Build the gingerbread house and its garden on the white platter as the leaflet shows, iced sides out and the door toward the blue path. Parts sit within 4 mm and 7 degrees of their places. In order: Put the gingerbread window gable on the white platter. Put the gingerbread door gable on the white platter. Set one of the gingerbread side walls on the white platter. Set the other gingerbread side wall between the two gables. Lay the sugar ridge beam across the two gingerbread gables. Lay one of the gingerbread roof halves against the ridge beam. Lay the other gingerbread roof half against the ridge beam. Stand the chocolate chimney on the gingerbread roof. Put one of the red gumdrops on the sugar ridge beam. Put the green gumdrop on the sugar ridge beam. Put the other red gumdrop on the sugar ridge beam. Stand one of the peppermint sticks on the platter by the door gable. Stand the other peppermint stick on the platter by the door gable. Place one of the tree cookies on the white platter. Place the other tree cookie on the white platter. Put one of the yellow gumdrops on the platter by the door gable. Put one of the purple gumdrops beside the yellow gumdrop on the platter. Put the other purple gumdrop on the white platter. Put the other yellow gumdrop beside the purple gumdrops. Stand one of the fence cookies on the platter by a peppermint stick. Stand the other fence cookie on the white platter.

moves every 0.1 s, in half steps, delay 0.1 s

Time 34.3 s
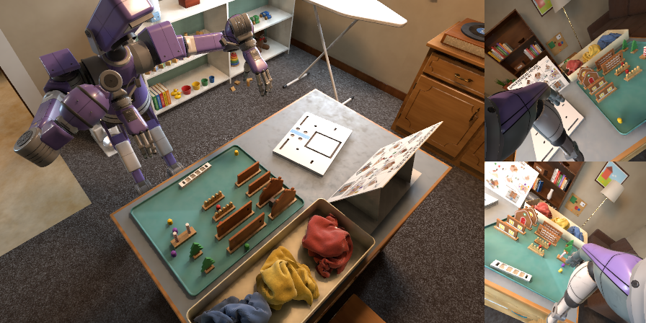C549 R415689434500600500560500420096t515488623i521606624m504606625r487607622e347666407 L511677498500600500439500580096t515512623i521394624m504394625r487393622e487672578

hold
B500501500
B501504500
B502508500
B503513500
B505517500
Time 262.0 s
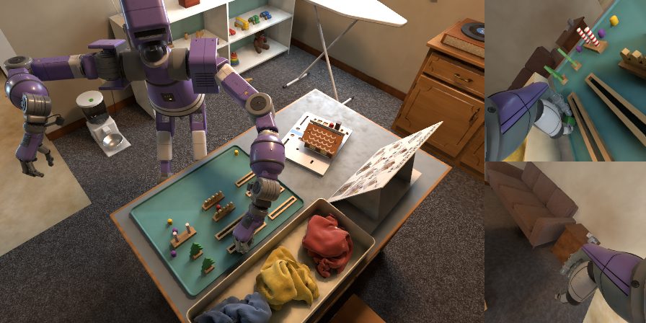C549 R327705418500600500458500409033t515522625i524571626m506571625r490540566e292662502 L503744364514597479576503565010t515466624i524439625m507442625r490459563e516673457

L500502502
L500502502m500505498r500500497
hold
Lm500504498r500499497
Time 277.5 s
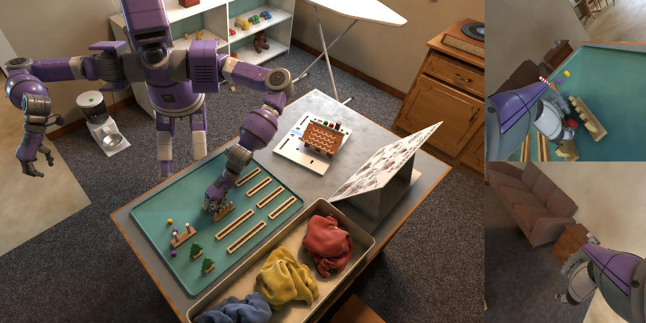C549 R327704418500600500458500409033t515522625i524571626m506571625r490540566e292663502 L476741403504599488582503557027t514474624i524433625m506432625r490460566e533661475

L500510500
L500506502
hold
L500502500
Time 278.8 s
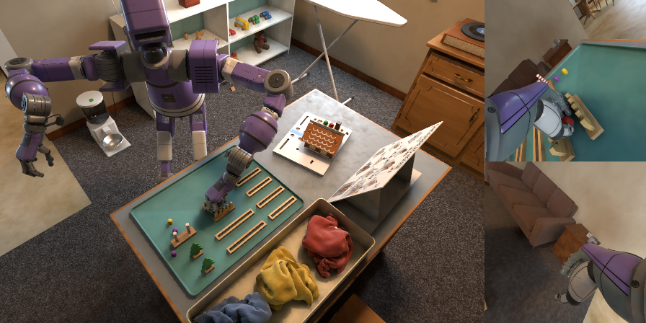C549 R327705418500600500458500409033t515522625i524571626m506571625r490540566e292663502 L477744403504599489582503557014t515467624i524438625m506439625r490460566e532662475

Lt500501500i500504500m500504500
Lt500498499i499500500m500501500
Lt500493498i499502500m500502499r500500499
Lt501489497i499501499r500500497
Lt500492498
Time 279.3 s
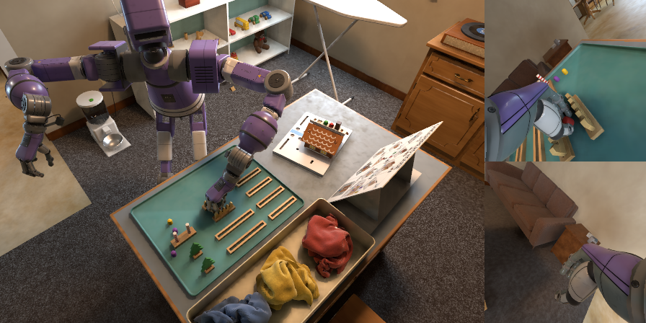C549 R327705418500600500458500409033t515522625i524571626m506571625r490540566e292663502 L477744403504599489582503557012t515467624i524439625m506440625r490460566e532662475

Li499504498m500503498r500500497
Li499505499m500504498r500500497
hold
L500498500r500500497
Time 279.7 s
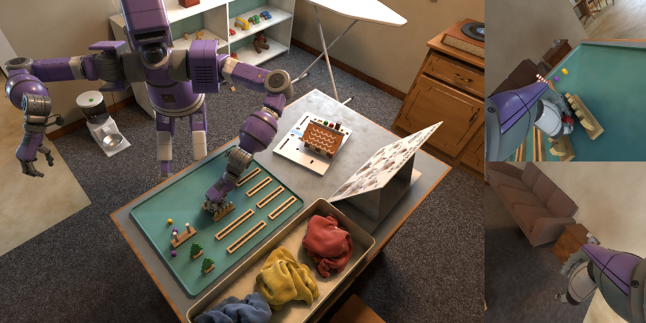C549 R327705418500600500458500409033t515522625i524571626m506571625r490540566e292663502 L477744403504599489582503557011t515465624i523439625m506440625r490460562e532662475

L500492500t500493498r500499497
L500482500
L502464502500498500500r500499498
L507448505500496500500t501492498r500499498
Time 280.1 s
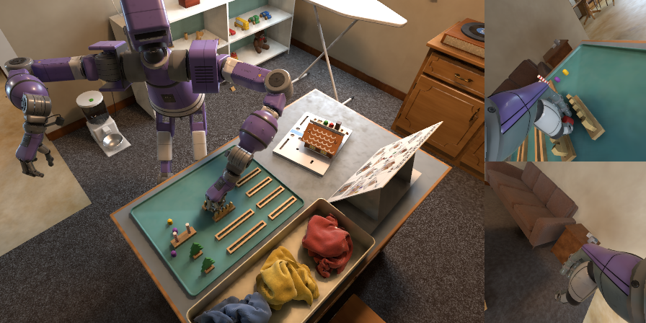C549 R327705418500600500458500409033t515522625i524571626m506571625r490540566e292663502 L477742403504599489582503557011t515465624i523439625m506440625r490459558e533661475

L523440518498492498500
L539440533499488496500m500504499r500499499
L555450545501486496500m500505498
L566464553500486498500t501491497i499505498
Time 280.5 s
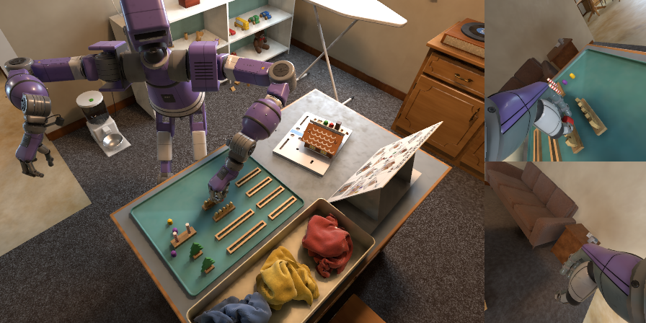C549 R327705418500600500458500409033t515522625i524571626m506571625r490540566e292663502 L481730407507599488579502562011t515465624i523439625m506440625r490458556e537658484

L569474560500486498500
L569476562501486496500
L569474560501488496500e515542598
L569470560501488496500
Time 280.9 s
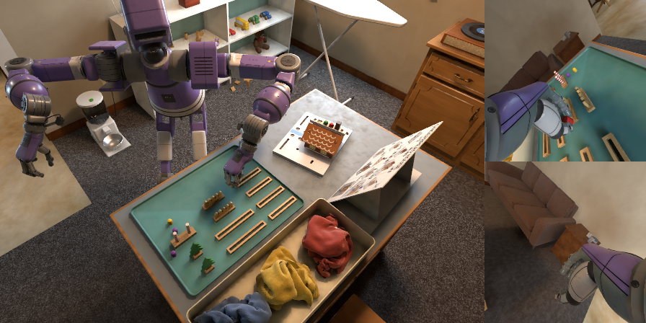C549 R327705418500600500458500409033t515522625i524571626m506571625r490540566e292663502 L496724419509599488572501570010t515465624i523440625m506441625r490457556e543664505

L569470560501486496500e498546589
L569472560501486496500
L574470559501486496500
L574470559501486496500
